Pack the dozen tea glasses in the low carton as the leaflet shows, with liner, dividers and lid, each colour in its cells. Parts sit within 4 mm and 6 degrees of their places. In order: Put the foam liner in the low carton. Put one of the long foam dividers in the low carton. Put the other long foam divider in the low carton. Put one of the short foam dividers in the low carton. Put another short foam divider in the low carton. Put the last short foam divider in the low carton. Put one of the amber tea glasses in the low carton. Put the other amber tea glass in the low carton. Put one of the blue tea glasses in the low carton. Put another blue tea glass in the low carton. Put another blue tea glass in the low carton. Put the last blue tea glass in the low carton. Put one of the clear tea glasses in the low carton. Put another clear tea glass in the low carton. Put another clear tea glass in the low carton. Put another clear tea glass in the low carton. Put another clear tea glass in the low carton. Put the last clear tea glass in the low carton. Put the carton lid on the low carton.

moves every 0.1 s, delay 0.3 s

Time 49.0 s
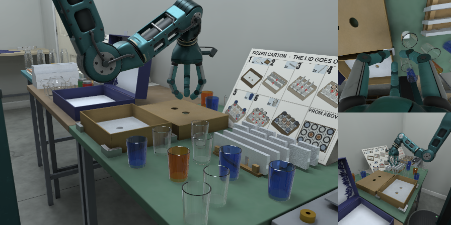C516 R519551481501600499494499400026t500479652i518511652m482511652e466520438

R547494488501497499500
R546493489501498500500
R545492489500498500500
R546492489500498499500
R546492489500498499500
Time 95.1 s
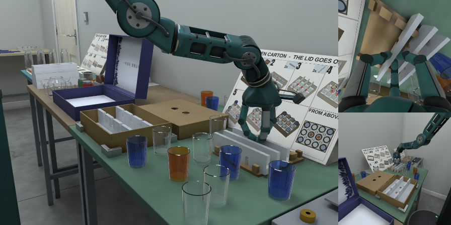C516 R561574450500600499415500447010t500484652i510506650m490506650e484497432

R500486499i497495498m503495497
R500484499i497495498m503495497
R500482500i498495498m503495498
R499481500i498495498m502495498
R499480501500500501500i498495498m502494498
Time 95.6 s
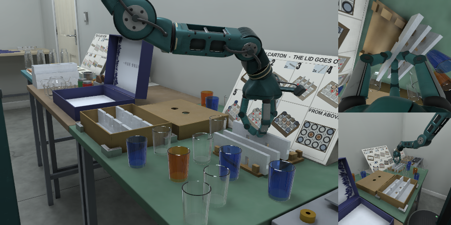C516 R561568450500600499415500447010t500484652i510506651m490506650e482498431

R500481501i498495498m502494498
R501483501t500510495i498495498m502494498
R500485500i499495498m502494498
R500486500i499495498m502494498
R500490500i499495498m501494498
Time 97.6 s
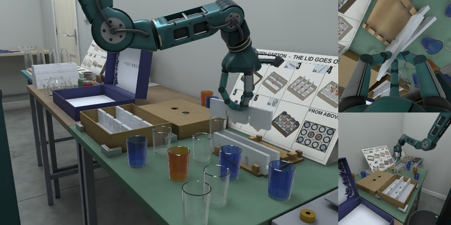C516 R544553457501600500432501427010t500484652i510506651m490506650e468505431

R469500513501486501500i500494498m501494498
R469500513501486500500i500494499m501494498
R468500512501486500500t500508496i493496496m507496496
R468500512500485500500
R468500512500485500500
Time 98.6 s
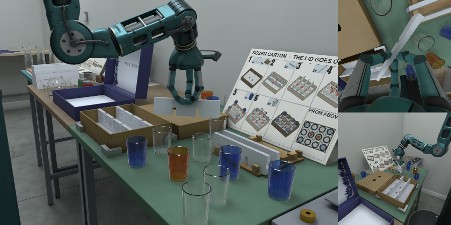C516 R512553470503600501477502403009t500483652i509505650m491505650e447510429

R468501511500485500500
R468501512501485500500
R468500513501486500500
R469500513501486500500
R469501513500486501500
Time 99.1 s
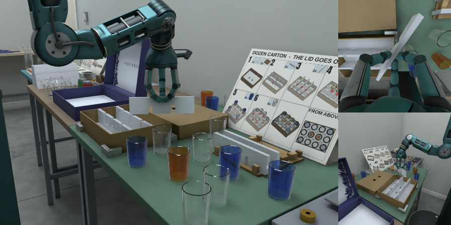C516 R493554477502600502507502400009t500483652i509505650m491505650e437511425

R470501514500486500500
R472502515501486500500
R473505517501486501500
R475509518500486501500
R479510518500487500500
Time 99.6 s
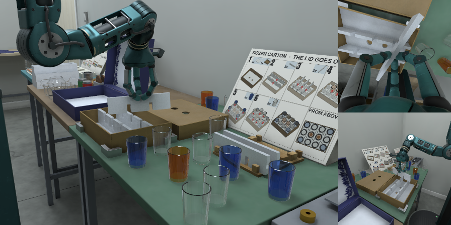C516 R476554485502600503533502406009t500483652i509505650m491505650e434511422

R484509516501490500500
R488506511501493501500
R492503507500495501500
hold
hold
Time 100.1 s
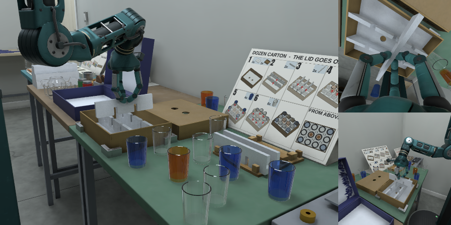C516 R466559494501600504552503415009t500483652i509505650m491505650e436511424

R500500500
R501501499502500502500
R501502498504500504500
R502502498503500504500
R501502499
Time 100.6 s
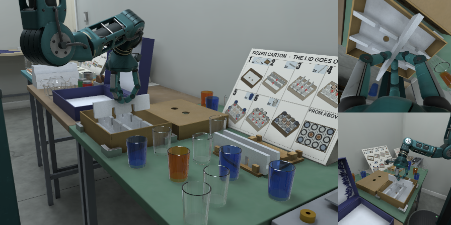C516 R465559494500600505554504416009t500483652i509505650m491505650e436511424

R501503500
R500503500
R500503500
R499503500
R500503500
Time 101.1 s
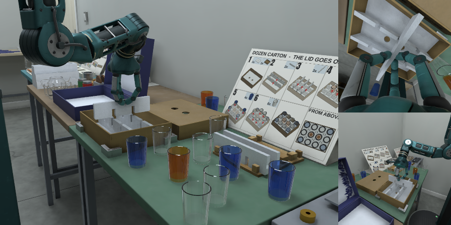C516 R465560494496600507554508416009t500483652i509505650m491505650e436511424

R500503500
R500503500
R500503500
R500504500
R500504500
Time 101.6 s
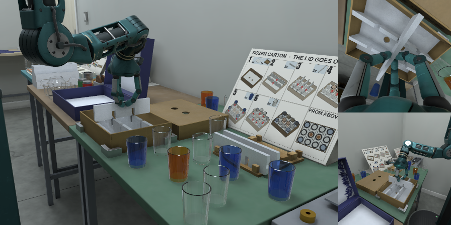C516 R465562494496600507554508416009t500483652i509505650m491505650e436511424

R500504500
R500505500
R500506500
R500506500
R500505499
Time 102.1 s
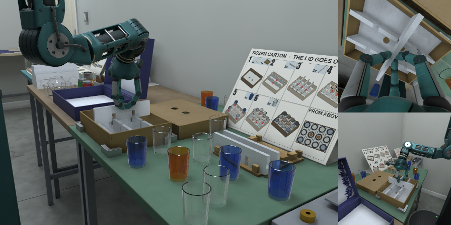C516 R465564494496600507554508416009t500483652i509505650m491505650e435511424

R500503499
hold
R500501500
hold
hold
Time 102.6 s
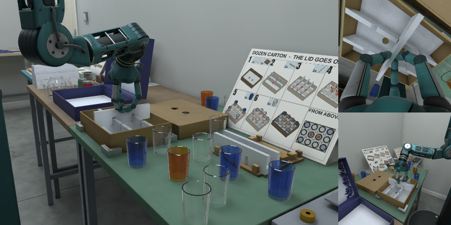C516 R465567494496600507554508416009t500483652i509505650m491505650e435511423

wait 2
R499500500500500499500
hold
R500501500
R500502500
R500502500
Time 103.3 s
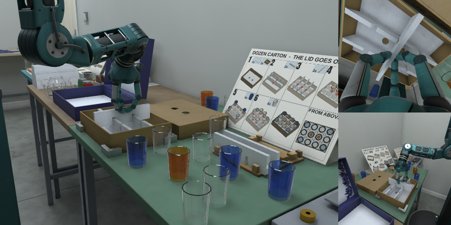C516 R465567494497600507554508416009t500483652i509505650m491505650e435511423

R500502500
R500502500
R500502500
R500502500
R500502500
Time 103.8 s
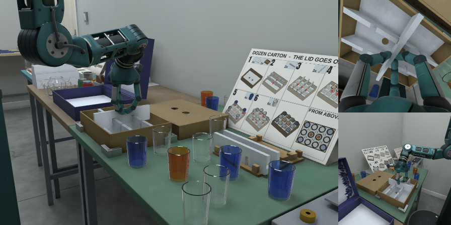C516 R465568494497600507554508416009t500483652i509505650m491505650e435511423

R500503500
R500503500
R499503500
R499503500
R500504500
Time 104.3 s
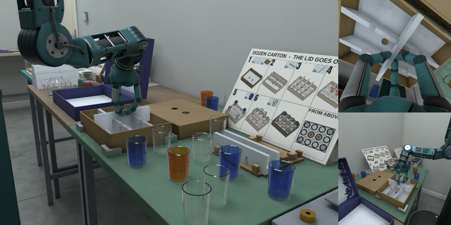C516 R465569494497600507554508416009t500483652i509505650m491505650e435511423

R500504500
R501503500
R500503500
R500503500
R500503500
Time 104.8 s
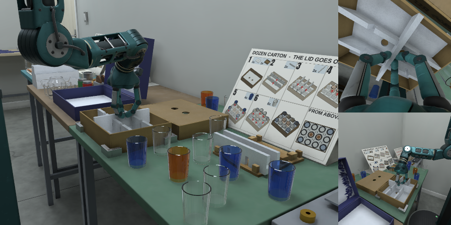C516 R465571494497600507554508416009t500483652i509505650m491505650e435511423

R500503500
R500502500
R500502500
hold
R500501500
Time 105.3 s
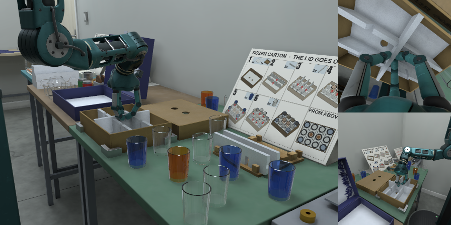C516 R465573494497600507554508416009t500483652i509505650m491505650e435511423

R500501500
hold
hold
Rm505497497
Rt500507497i496498498m504498498
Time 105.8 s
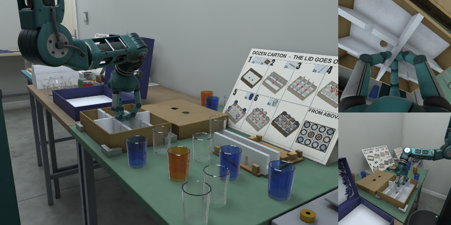C516 R465573494497600507554508416009t500483652i509505650m491505650e435511423

R500499501t500503498i501501500m499501500
Rt500498500i507504502m493504502
Rt500497501i508505503m492505503
Ri508505503m492505503
Ri504503502m496502502
R500499500t500499500
R500499500i504502501
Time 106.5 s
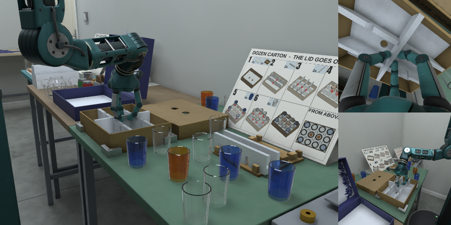C516 R465573494497600507554508416021t500480653i515509652m484509652e435511423

R499498500m498501500
R500497500i503502501
R500496500m500500499
R500494500i499500500m501500500
R500491500
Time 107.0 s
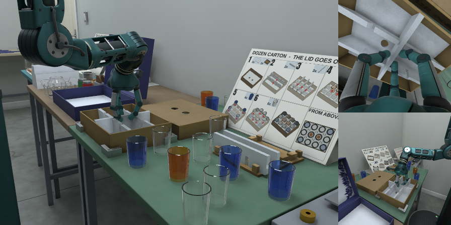C516 R465572494497600507554508416026t500480653i519511653m482510653e435511423

R500487501i498499499
R500485500
R500485499
R500488499
R500492500
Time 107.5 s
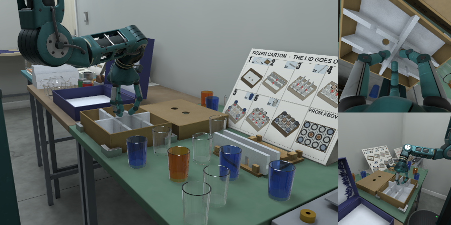C516 R465566494497600508554508416025t500480653i518510652m483510653e435511423

R500496500
hold
hold
R502500500
R508498496499503500500
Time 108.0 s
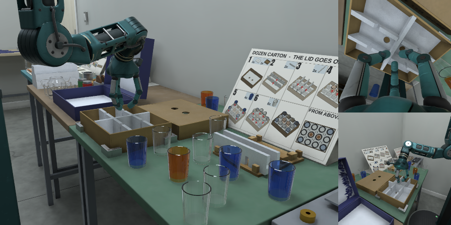C516 R465563494497600507554508416024t500480653i518510652m483510653e435511423

R516497492498507499500
R525496487496512499500
R531496483494515498500
R534496482495517499500
R534498482498517499500
R534499481499517499500
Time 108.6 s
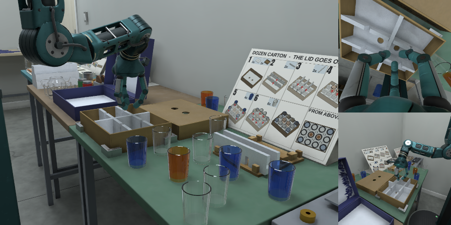C516 R473561489499600503542504409024t500480653i518510652m483510653e436511424

R534500481499518499500
R534500481499518500500
R534501481500517500500
R534501481500517499500
R534501482499518499500
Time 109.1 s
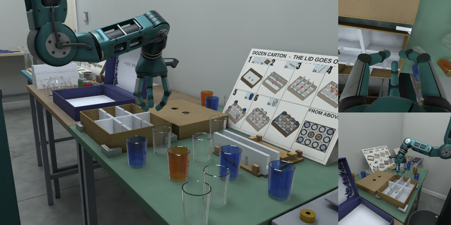C516 R492561479500600500511500401024t500480653i518510652m483510653e439511426

R535500482499518499500
R535499482500517499500
R535499482500517499500
R534500482499518500500
R533500482499518500500
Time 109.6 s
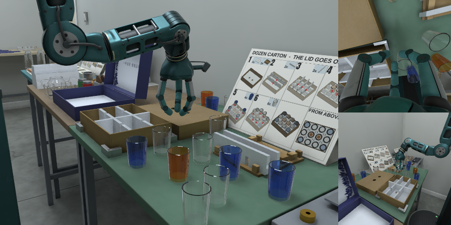C516 R510561469500600500478500403024t500480653i518510652m483510653e446511428

R532500482500517499500
R532500482500517499500
R533500482500518500500
R534500482500518500500
R534500481499517499500
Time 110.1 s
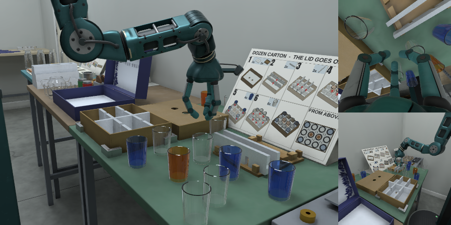C516 R528561459500600500447500415024t500480653i518510652m483510653e456509429

R535500481499517499500
R534501482500517499500
R526506486500513499500
R516512491499509500500
R507515496
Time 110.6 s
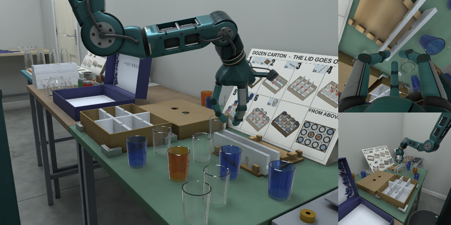C516 R547561449500600500422500437024t500480653i518510652m483510653e469504429

R502514499500501499500
R499509500
hold
hold
hold
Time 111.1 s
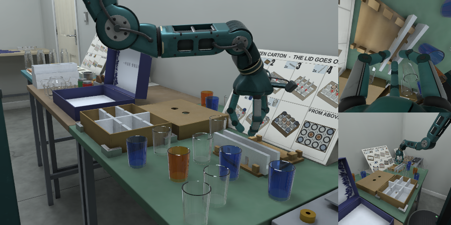C516 R553568445500600500416500446024t500480653i518510652m483510653e473503429

R500501501
R500502501
R500503501
R500505501
R500506501
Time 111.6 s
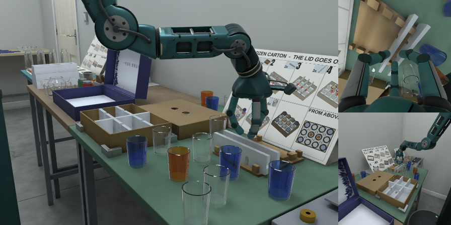C516 R553568446500600500416500446024t500480653i518510652m483510653e473503429

R500505500
R500505500
R500506499
R500505500
R500505500
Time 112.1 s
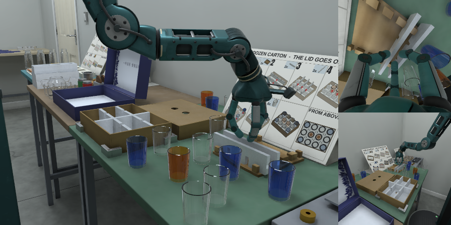C516 R553571446500600500416500446024t500480653i518510652m483510653e474503429

R500505500
R500504500
R500503500
R501502500
R501502500
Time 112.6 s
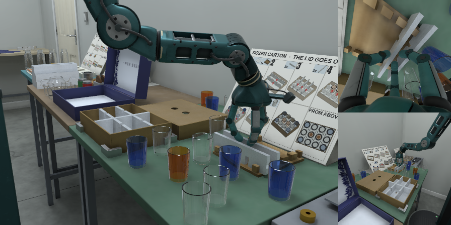C516 R553574446500600500416500446024t500480653i518510652m483510653e474502429

R500503500
hold
R499501500
hold
hold
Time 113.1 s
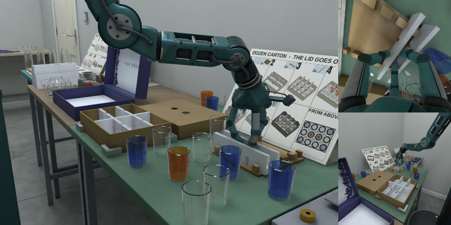C516 R553575446500600500416500446024t500480653i518510652m483510653e475502429

hold
Rt500506500i496498500m505497500
hold
Ri496498500
Rt500502499i498499499m503498498
Rt500506497i494497497m507496496
Rt500508495i491495495m509495494
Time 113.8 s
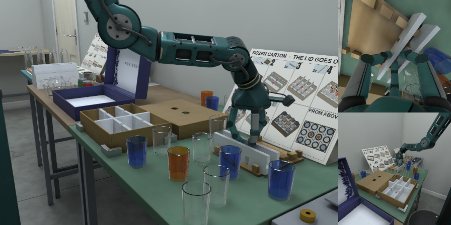C516 R553575446500600500416500446017t500484653i515509653m486508653e474502429

Rt500509495m509495495
hold
Ri495497497m506496497
R500500500m506496497
Ri496496497m506496497
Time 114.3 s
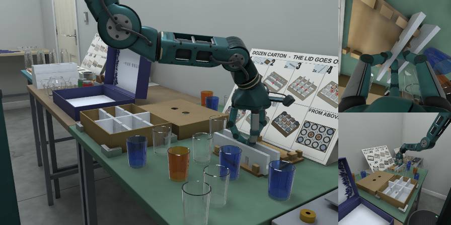C516 R553575446500600500416500446011t500484652i511506650m489506651e474502429

R500499500
R500498500i496496498m505495497
R500496500i496496498m505495497
R500493500i496496498m505495497
R500490500i496496497m505495497
R500487500i497495497m504495497
R499484500i497495498m504495497
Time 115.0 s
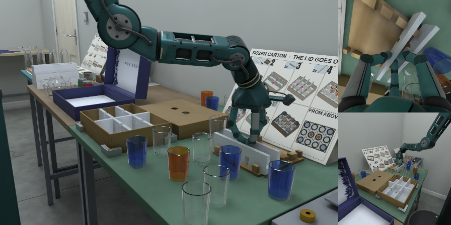C516 R553574446500600500416500446011t500484652i511506650m489506651e474502429

R500481500i497495498m504494497
R500481500i497495498m504494498
R500481499i497495498m503494498
R498479500i498495498m503494498
R497475502i498495498m503494497
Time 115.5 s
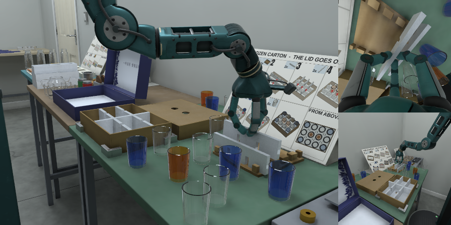C516 R553567446500600500416500446011t500484652i511506650m489506651e473503429

R491476505500497500500i498495498m503494497
R483483510500492500500i498495498m503494497
R475492515501488500500i498495498m503494497
R471497519501487500500t500510495i498495498m502494497
R469500520501486500500i499495498m502494498
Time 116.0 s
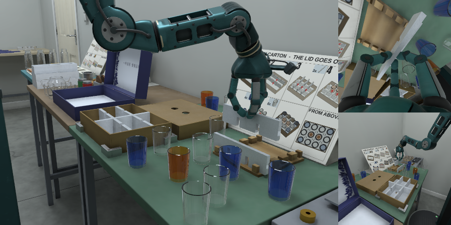C516 R550554447501600500418501443011t500484652i511506650m490506651e469504429

R469500519501486500500i499495498m502494498
R469500519501486500500i499494498m502493498
R470500519501486501500i499494499m502493498
R470501519501486501500i499494499m502493498
R469501520501486500500i499494498m502493498
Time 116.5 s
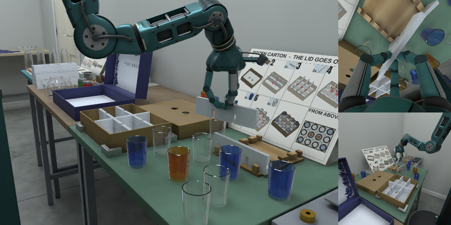C516 R534552457502600502435502424011t500484652i511506650m489506651e458508430

R468502520501487500500i499494498m502493498
R467502519501487500500i499494498m502493498
R467501518501486500500i500494499m502493498
R469500518502486500500i500494499m502493498
R470499518502486500500i500494499m502493498
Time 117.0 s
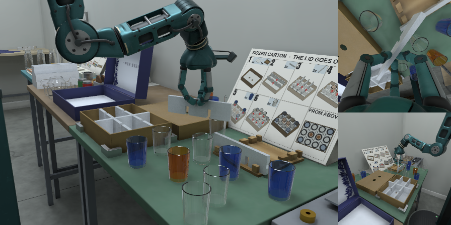C516 R518553468501600503456503410011t500484652i511506650m489506651e447510429

R470499518501486500500i499494498m502493498
R470500518501486500500i499494498m502493498
R470500518501486501500t500510495i499494499m502493498
R469500518501487501500i500494499m502493498
R470501518501487500500i500494499m502493498
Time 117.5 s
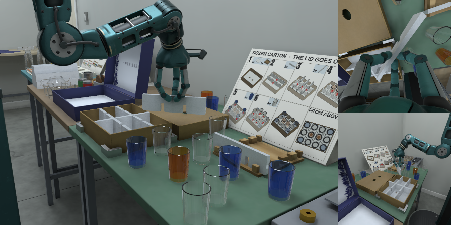C516 R501553478501600505481505402011t500484652i511506650m489506651e440511427

R470501519501486500500i500494498m502493498
R470500519501486500500i500494498m502493498
R470500519502486500500i500494499m502493498
R469500520502486500500i500494499m502493498
R470501520501486500500i500494499m502493498
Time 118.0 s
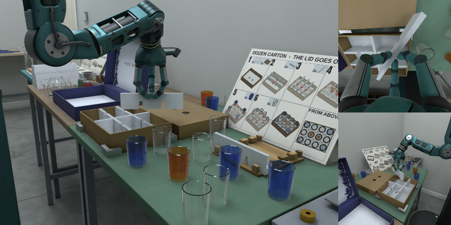C516 R484553488500600506507506400011t500484652i511506650m489506651e436511425

R471502520501486501500i500494499m502493498
R473505520501486501500i500494499m502493498
R475508521501486500500i500494499m502493498
R477510520501487500500i500494498m502493497
R480510517501489501500i500494498m502493497
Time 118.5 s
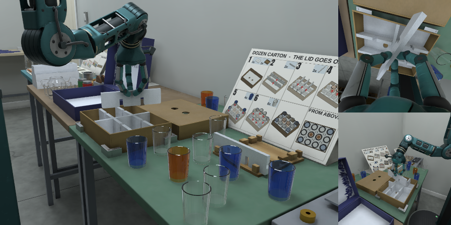C516 R468554499498600508533508406011t500484652i511506650m489506651e437511426

R484508512500491501500i500494499m502493498
R489506508500493500500i500494499m502493498
R494503505i500494499m502493498
Ri500494499m502493498
Ri500494499m502493498
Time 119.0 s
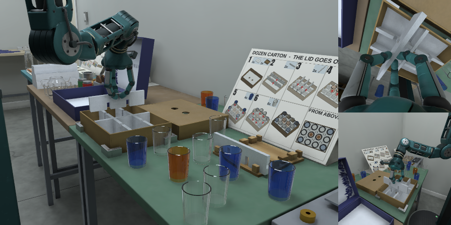C516 R457559508497600508552508415011t500484652i511507650m489506651e439511430

Ri500494499m502493498
Ri500494499m502493498
R501500497i500494499m502493498
R504500492500499500500i500494498m502493497
R508500486i499494498m502493497
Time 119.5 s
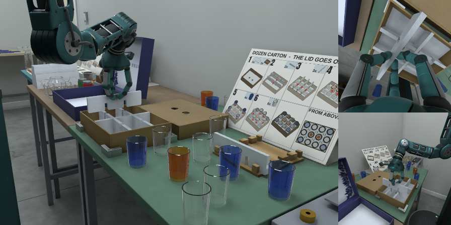C516 R456559509496600508553508416011t500484652i511506651m490506651e439511430

R512501481499500500500i500494499m502493498
R514501477498500500500i500494499m502493498
R515500476i500494499m502493498
R515500476498500499500i500494499m502493498
R514500475i500494499m502493498
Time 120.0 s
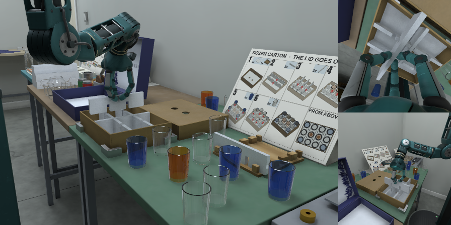C516 R459559503496600507554508416011t500484652i511506650m490506651e438511427

R514500475498499500500i500494499m502493498
R514500475498499500500i499494498m502493497
R514501478498500499500i499494498m502493497
R513501481498500499500i500494499m502493498
R510500485i500494499m501493498
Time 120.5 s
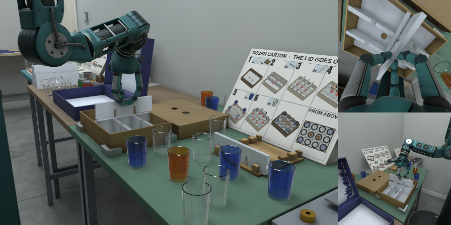C516 R468559488497600505555506417011t500484652i511506651m490506651e434511423

R507499490i500494499m502493498
R504499494499500500500i500494499m502493498
Ri500494499m502493498
Ri499494499m502493498
Ri499494498m502493497
